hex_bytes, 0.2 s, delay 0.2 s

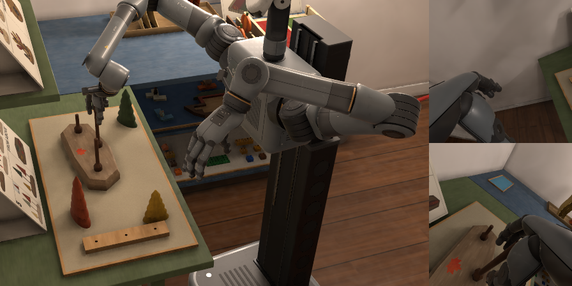R -321 1129 1653, -9 99 -5, -45 1 89, 47, tips 17 15 124, 26 78 125, 6 78 125, -13 41 66. L 31 880 1130, 0 100 0, 72 0 69, 96, tips 17 13 122, 29 -106 123, 6 -107 125, -18 -107 121. Camera 1297, 3 59 80, 100 -5 0

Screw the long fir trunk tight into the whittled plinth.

8048048088A888A409821800800800800800800800800800800800800800800800800800800000800800800800800800800800800800800800
